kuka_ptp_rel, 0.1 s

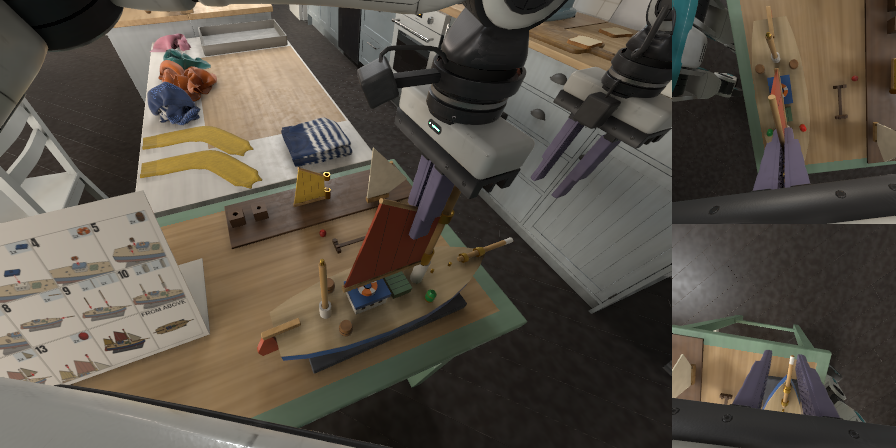R joints 111 38 -115 68 -70 85 -96, 572 -303 239, 1 1 -100, -85 -52 -1, 36. L joints 113 2 -96 87 113 -87 -156, 394 -57 282, -1 1 -100, 85 52 0, 3. Torso joints 408. Base. Head 9 51. Camera 145 13 572, 62 10 -77, 16 -99 0

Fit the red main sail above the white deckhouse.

L: GRIP(24.1)
